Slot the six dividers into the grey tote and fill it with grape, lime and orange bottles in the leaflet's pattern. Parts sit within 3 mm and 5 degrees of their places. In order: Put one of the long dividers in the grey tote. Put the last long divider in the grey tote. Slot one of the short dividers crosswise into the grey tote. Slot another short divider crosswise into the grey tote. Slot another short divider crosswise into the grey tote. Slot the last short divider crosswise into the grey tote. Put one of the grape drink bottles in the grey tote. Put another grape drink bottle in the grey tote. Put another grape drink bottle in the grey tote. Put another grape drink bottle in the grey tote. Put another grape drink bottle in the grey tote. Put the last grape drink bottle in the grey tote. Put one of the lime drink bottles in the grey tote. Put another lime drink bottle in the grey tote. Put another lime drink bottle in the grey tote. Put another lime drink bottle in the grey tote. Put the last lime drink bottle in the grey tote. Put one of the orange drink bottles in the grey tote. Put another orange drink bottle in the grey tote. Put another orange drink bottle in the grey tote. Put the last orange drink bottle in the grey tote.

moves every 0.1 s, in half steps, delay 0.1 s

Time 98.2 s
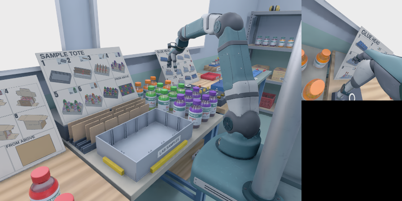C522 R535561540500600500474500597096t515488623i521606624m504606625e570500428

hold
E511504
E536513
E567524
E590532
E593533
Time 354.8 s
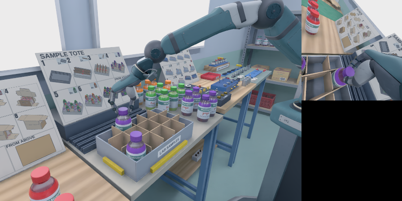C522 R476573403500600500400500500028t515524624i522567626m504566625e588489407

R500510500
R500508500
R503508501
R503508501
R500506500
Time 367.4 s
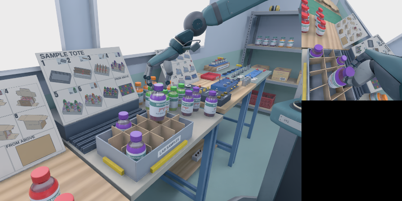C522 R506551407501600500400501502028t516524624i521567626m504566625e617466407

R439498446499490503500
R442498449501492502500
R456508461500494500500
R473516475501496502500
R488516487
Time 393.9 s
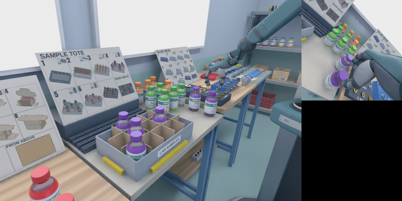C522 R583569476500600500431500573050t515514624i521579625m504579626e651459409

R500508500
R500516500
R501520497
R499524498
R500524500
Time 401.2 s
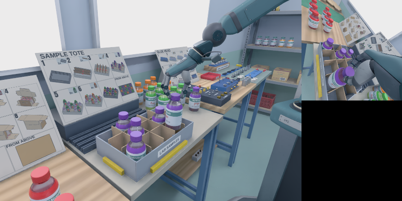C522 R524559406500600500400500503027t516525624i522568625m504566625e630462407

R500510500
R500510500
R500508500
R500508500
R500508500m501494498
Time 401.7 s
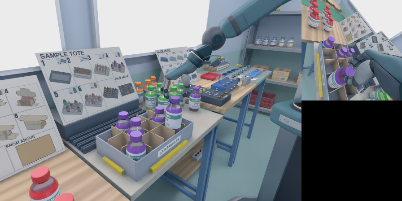C522 R524562406500600500400500503027t516525624i522568625m504566625e628462407

R502508499
R502508499
R500508500
R501510502
R501510502
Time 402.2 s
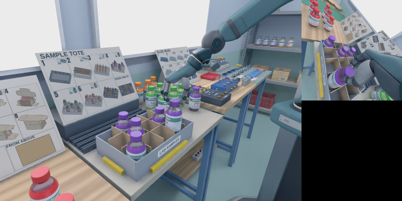C522 R524564406500600500400500503027t516525624i522568625m504566625e626463407

R500508500
R500508500
R500508500
R501508502
R501510502
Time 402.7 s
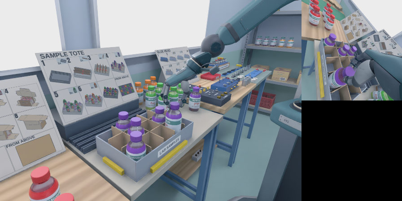C522 R524567406500600500400500503027t516525624i522568625m504566625e625463407

R500510500
R500510500
R502508499
R502508499
R500508500
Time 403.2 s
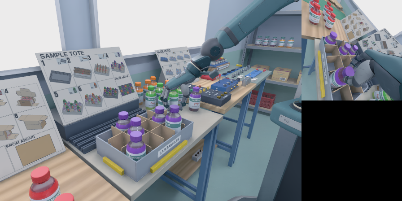C522 R524570406500600500400500503027t516525624i522568625m504566625e623464407

R500510500
R500510500
R500508500
R500508500
R501508502
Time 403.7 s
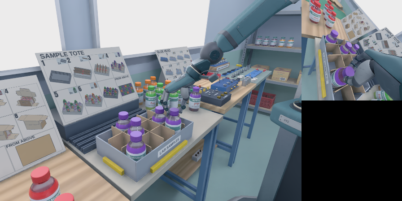C522 R524573406500600500400500503027t516525624i522568625m504566625e621465407

R501508502
R500508500
R500508500
R500506500
R500504500
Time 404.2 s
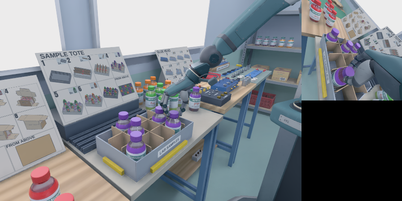C522 R524576406500600500400500503027t516525624i522568625m504566625e619466407

R500504500
R501504502
R503504501
R502506499
R500498500t503521495
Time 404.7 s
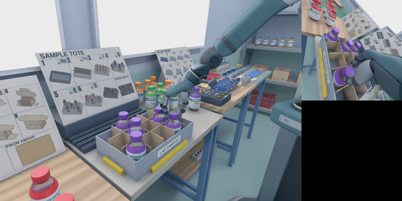C522 R524577406500600500400500503027t515525624i522568625m504566625e619466407

hold
hold
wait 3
R500500500t502516496i499489497m500496499
Rt501505499i499496499m500499500
Rt500499500i500501500m500501500
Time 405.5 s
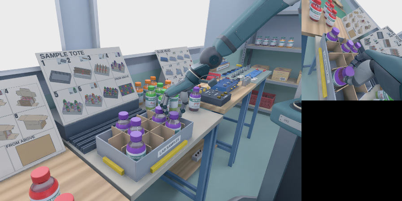C522 R524577406500600500400500503028t516524624i522568625m504566625e619466407

Rt500497500i500503500m500503500
Rt500495500i500505500m500505500
Rt500490500i500511500m500513500
Rt500492500i500508500m500510500
Rt499496500
hold
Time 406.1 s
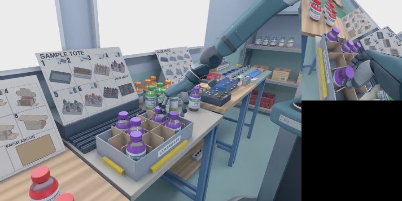C522 R524577406500600500400500503049t516515625i522579625m504578626e619466407

hold
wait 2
R500496500
R500490500
R500480500
R500470500
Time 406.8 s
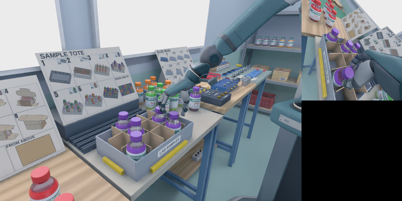C522 R524576406500600500400500503051t515514625i522580625m504580625e619466407

R500460500
R501454502
R509452516500504500500
R517456534500508500500
R529472558500514500500
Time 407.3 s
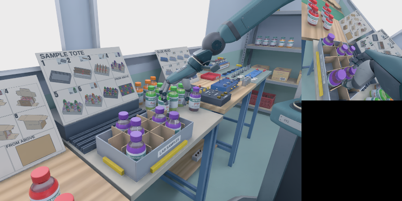C522 R525564409500600500400500505051t515514625i522580625m504580625e626463407

R539492576499518498500
R542500585499520498500
R540502588500520500500
R542500587500522500500
R545500589502522499500
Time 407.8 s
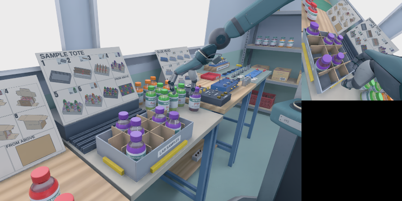C522 R535562429500600499403500522051t515514625i522580625m504580625e635461410

R544500591502522499500
R542498592502522499500
R544500591502522499500
R544500591500524500500
R544500591500524500500
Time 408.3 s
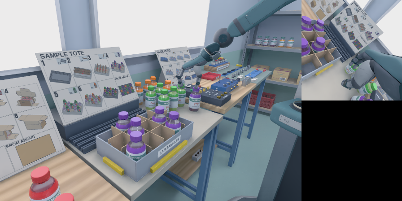C522 R546562452500600500409500542051t515514625i522580625m504580625e640460412

R545500591501522497500
R545500591501522497500
R546500592502524499500
R546502592502524499500
R545502591502522499500
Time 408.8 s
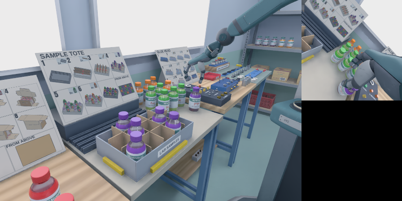C522 R556562475500600499421500561051t515514625i522580625m504580625e640460416

R544508585502520499500
R538516574502516499500
R525526547502510499500
R512534519
R506530506
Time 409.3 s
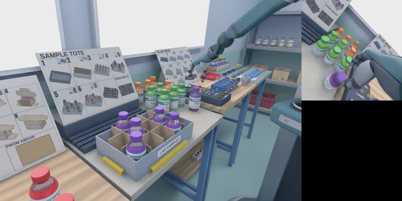C522 R564566491500600500430500571051t515514625i522580625m504580625e638461422

R501518504
R501508502
hold
hold
hold
R500504500
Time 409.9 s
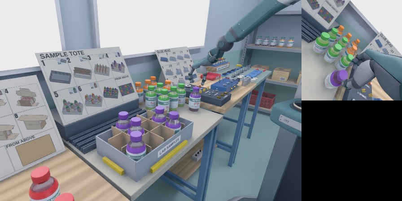C522 R565570492500600500430500571051t515514625i522580625m504580625e636462424

R499508498
R499514496
R499520496
R499524496
R499524498
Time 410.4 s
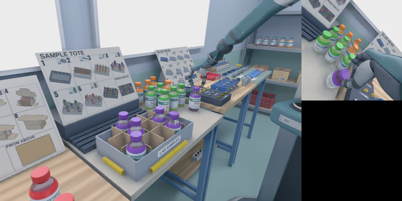C522 R565573491500600500430500571051t515514625i522580625m504580625e635463425

R500520500
R500518500
R499514498
R499510498
R500504500
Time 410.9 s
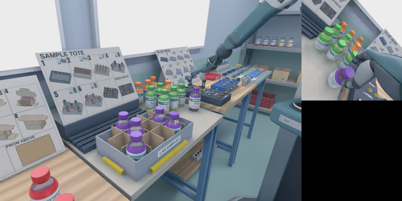C522 R565578491500600500430500571051t515514625i522580625m504580625e632464428

hold
hold
Rt500507500i500495500m500495500
hold
Rt500506500i500495500m500495500
Rt500505500i500495500m500495500
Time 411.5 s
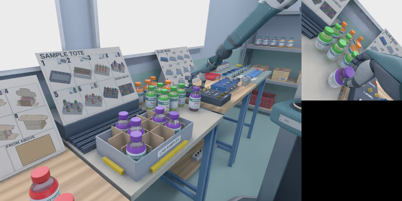C522 R565579491500600500430500571041t515520625i522575625m504575625e632464428

Rt500505500i500495500m500495500
Rt500504500i500495500m500495500
Rt500500499i500495500m500495500
Ri499500500m500495500
Rt500503500i499499500m500499500
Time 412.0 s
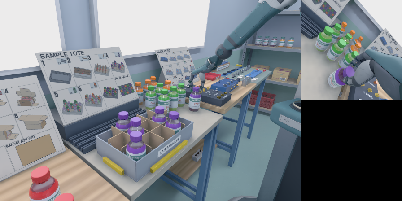C522 R565579491500600500430500571031t515522624i522569626m504568626e632464428

Rt501512498i500495499m500499499
Rt501518496i500490497m501497498
Rt501516496i500489497m501495498
Rm500494498
Rt501516496i499489497
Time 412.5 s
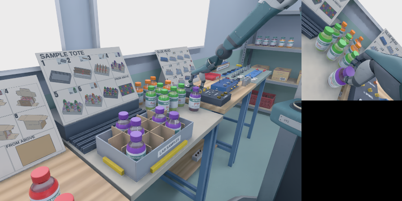C522 R565579491500600500430500571028t515525624i522569625m504568625e632464428

R500498500
R498494501t502517496
R498486501i499488497
R500476500t502519495m501494498
R500458500t502521494i499486496m501493497
R500440500
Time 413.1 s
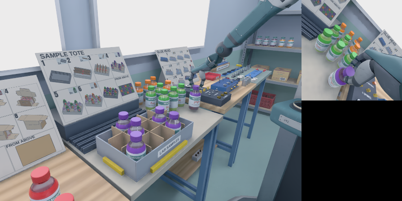C522 R565575491500600500430500571028t515525624i521569625m504568625e633464427

R500432500
R499434498m500493498
R494436495500498500500
R486438490
R472446477500492500500
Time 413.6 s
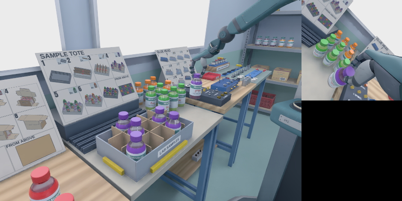C522 R563556490500600500429500571028t515525624i521569625m504568625e641460418

R459460463500486500500
R445476452500484500500
R439490446498482501500
R436498445500482500500
R438500442500482500500
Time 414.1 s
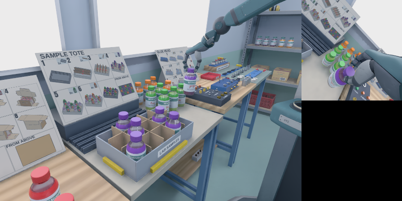C522 R551551479500600500420500560028t515525624i521569625m504568625e640460417

R436498443500482500500
R438498442500482500500
R436498443498484501500
R436498443499484503500
R437498440501484502500
